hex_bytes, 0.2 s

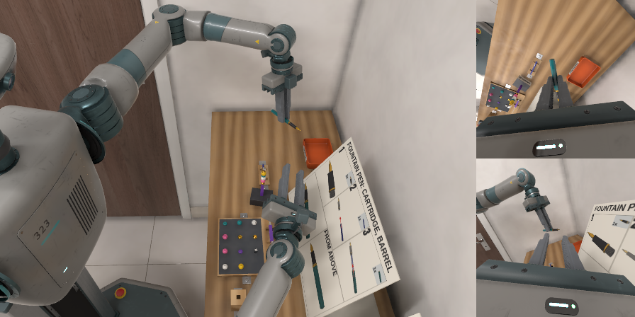R 156 752 639, 17 0 99, 89 42 -15, 32. L 155 780 901, 11 98 -13, 77 0 64, 11. Base. Camera 978, 1 74 68, 100 -1 0

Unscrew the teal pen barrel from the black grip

800800800800800800BFF6A77F57B389D801B6DFFF800800800
